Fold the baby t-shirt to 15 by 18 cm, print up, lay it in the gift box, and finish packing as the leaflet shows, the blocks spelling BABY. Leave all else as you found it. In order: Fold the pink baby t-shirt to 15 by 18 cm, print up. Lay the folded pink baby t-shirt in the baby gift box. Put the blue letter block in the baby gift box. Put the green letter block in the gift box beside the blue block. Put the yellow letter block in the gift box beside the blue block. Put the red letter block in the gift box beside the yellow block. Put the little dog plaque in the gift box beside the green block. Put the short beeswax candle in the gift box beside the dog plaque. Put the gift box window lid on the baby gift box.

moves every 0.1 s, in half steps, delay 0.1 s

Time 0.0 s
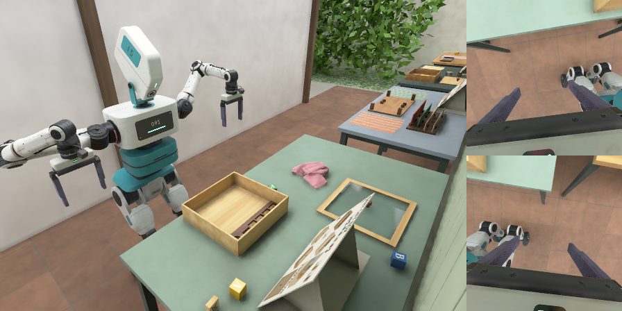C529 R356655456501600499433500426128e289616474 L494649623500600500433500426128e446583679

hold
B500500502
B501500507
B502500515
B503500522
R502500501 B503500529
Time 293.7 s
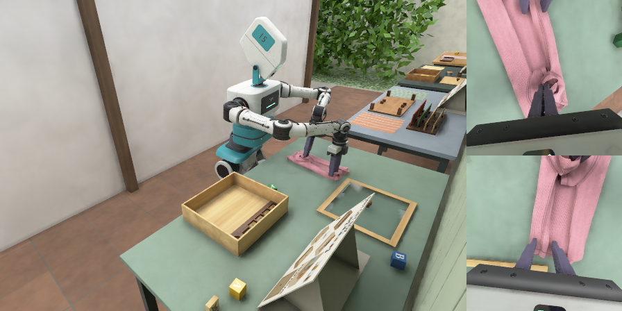C529 R629698553499600501573500569040e554626540 L597693593476593472424464446003e644628682

R523500485 L497500497505500495500
R521500483 L497500497506500493500
R519500482 L499502498506500493500
R514494485 L499500498505500495500
R511488489 L499500498507500496500
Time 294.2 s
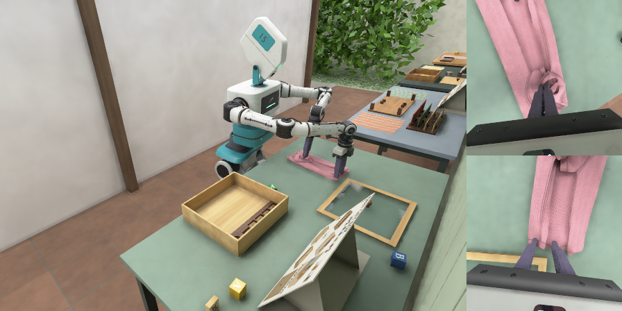C529 R634698549499600502573500569040e559626546 L597694593481596477422471444003e643626676

R506482493 L498500499507500496500
R501478498 L500500500505500495500
R498480499 L500500500503500495500
R498486499 L499500498
R501492498
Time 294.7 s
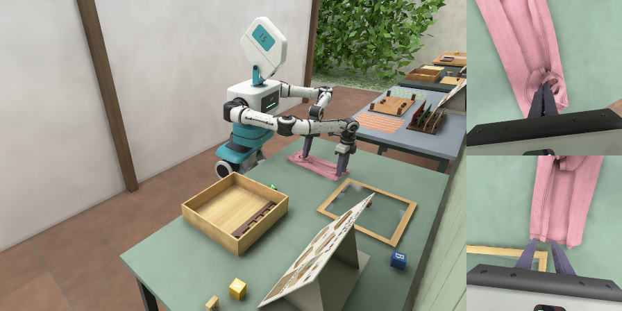C529 R634693548499600501573500569040e559624546 L597694592485597482421477443003e642625671

hold
R500500500
hold
R498500499500502500500 L500500500502500499521
R494494498501508498500 L501500502505500497500
R491486495501514498500 L501496502508498494523
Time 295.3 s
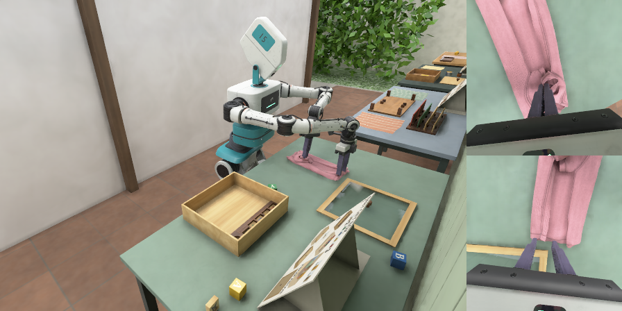C529 R634692548499600501574500568040e558623545 L596694592485597483421478442003e642624670

R489478495500520500500 L498488499513496491500
R487478494500524500500 L494478498515496490500
R485482494500524500500e488486482 L492470500513498489500
R485486494500524500500 L490468499511500489500
R487486494500526500500 L483478495508500492500
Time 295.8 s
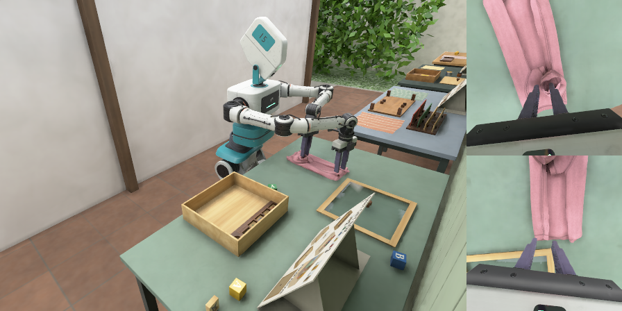C529 R631687546501600501586499551040e554620540 L595688592495600494421492439026e639617659

R486488490502530501500 L474488489505500495500
R486490490502532501500 L471496484505500495500
R486492492500532500500 L473502484505500495500
R488492493500530500500 L478514490e484496473
R489492489499530502500e488492491 L487526494
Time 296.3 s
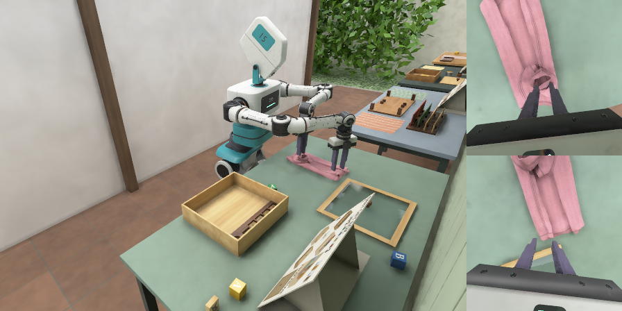C529 R628684543501600501597498524040e551620536 L588687589500600500421500439026e634615650

R489492489499530502500e489488493 L494536498500500500500
R489494489500528500500 L497540503
R489498489502528501500 L506530508
R492496492502528501500 L515514512
R493500494500528500500 L523506521
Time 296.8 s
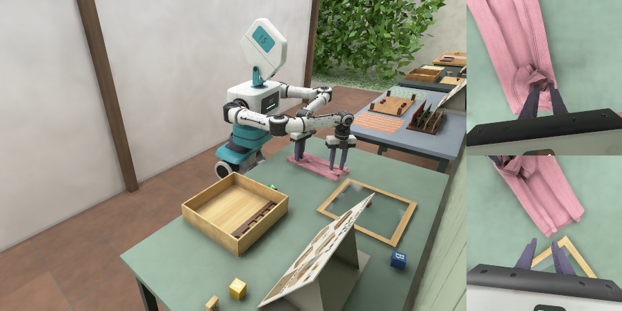C529 R625682540501600502600499495040e548619534 L588695590500600500421500438026e634619650

R495500495500528500500 L528500526
R495500495500528500500 L530498529
R497502495500528500500 L532500527500500500504
R497502497500528500500 L530496527
R499500498500528500500 L528492526e511488530
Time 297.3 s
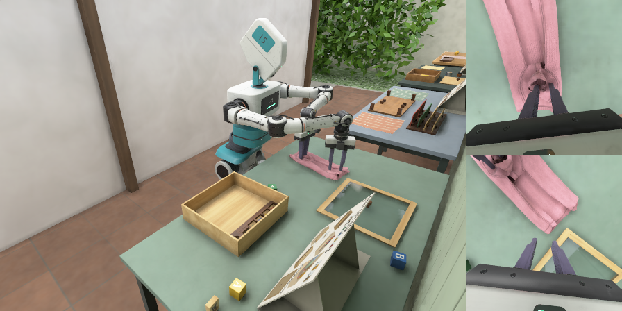C529 R624682538502600501595499468040e546619532 L596695597500600499421499438026e639619661

R499498498500528500500 L525482521
R501500498500526500500 L524476519500502500504
R500502500499524502500 L523472516500510500500
R500500500500520500500 L524468511500518500500
R499498502500516500500 L524468511502526501500
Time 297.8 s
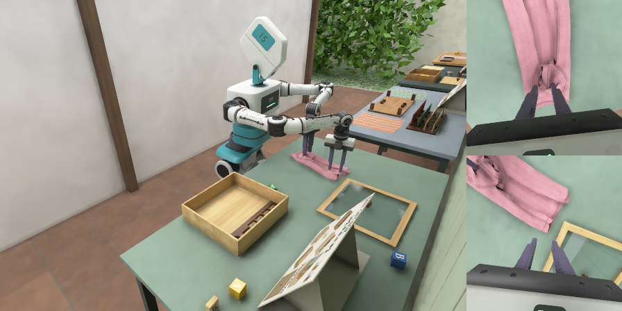C529 R624682537501600500584499445040e547619532 L603689603500600499418499443034e642615669

R500500500502516501500 L525468509502530499500
R502500501500516500500 L525466507500532500500
R499500502500516500500 L525466507500532500500
R499500502500516500500 L525468509500532500500
R500500500500514500500 L525472509500530500500
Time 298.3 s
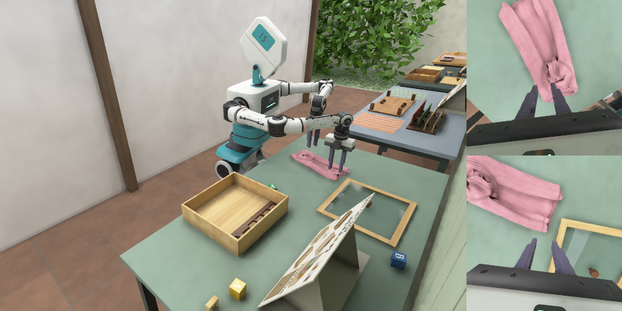C529 R624682537502600501574499433040e547619532 L610680605499600500405499470034e642612674

R501500498500512500500 L521476506500524500500
R501500498500508500500 L515482506501516498500
R500500500500504500500 L507492504501508498500
L502498501
hold
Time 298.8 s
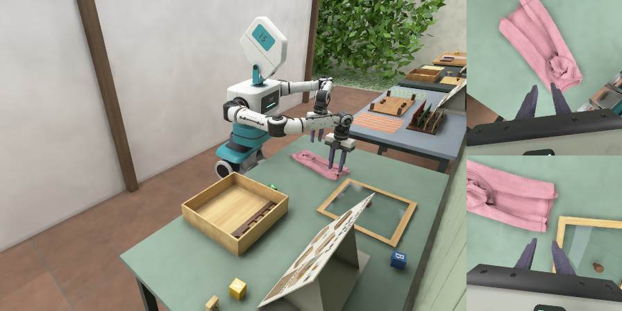C529 R624682537502600500568499427040e547619532 L614675607500600500401500486034e643610676

hold
L492504498500494500540
L485508496500488500540
L478514496500480500540
L472516495502474501540e496500482
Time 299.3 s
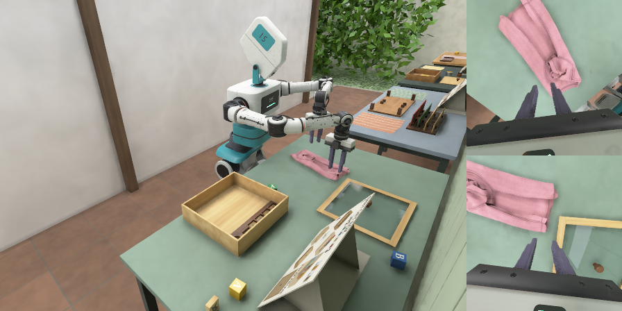C529 R624682537502600500568499427040e547619532 L611677606500600500403500477035e642611675

L469516494502472501540e496496482
L469516494500472500525
L468516496500472500500
L468518496499472502500
L471520494499472502500
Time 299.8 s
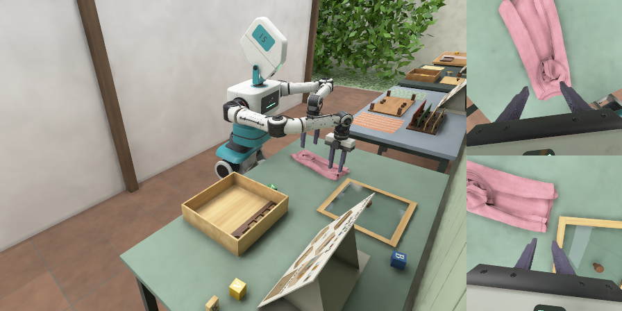C529 R624682537502600500568499427040e547619533 L602681604500600500413500451082e641611669

L472522495500474500500
L480526497500484500500
L488530499
L494532498
L496534499
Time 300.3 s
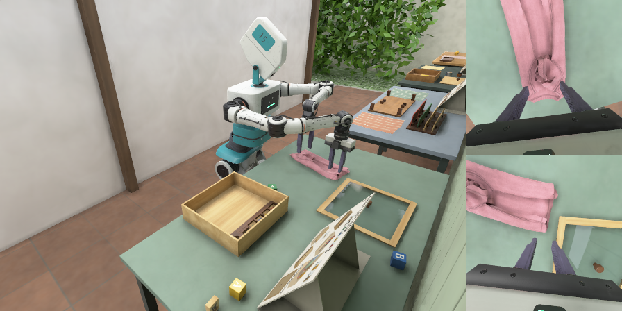C529 R624682537502600500568499427040e547619533 L598689603499600500420500441082e641615665

L498536499
L500534500
L502526501
L500518500
L500508500
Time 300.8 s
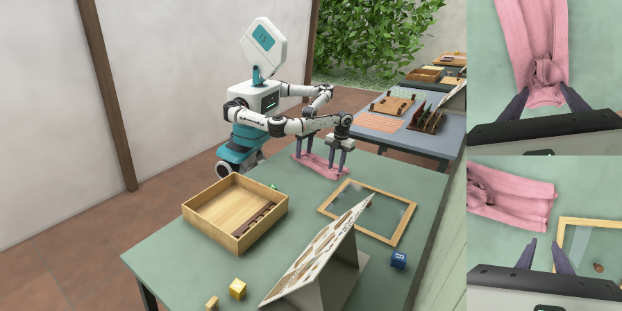C529 R624682537502600500568499427040e547619533 L597697603499600500420500441082e641620665

L500502500
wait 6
L500502500
hold
L500502500500500500506
hold
hold
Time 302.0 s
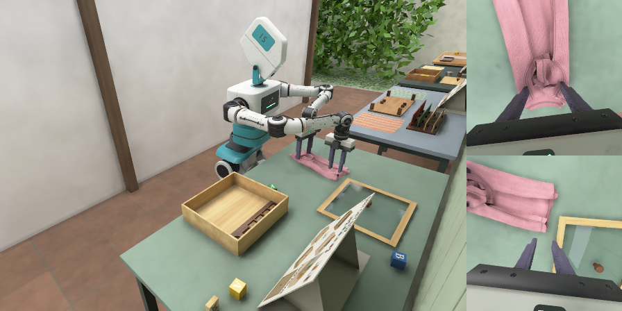C529 R624682537502600500568499427040e547619532 L597698603499600500419499441086e641620665

hold
L500502500500500500506
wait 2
L500502500
hold
L500502500
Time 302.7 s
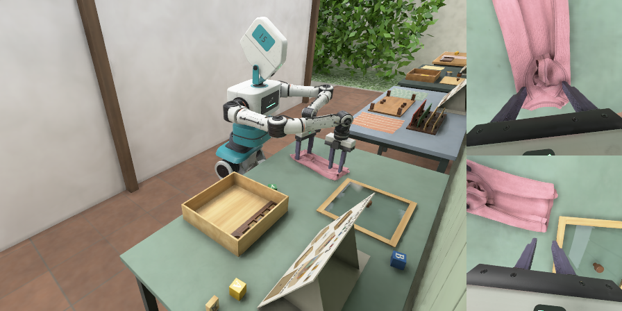C529 R624682537502600500568499427040e547619533 L597698603499600500419499441094e641620665

L500502500
hold
L500502500
hold
hold
L500502500
hold
hold
L500502500500500500506
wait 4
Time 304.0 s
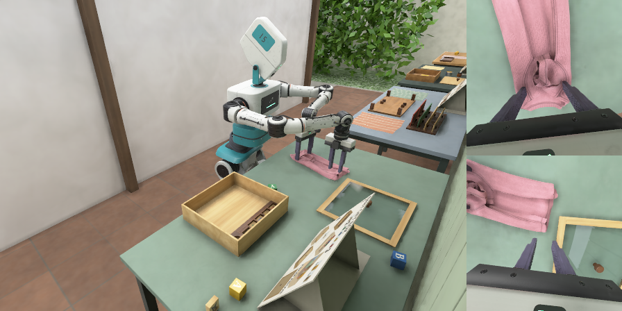C529 R624682537502600500568499427040e547619533 L597699603499600500420499441100e641620665

hold
L500502500500500500506
hold
hold
hold
L502500501500500500506
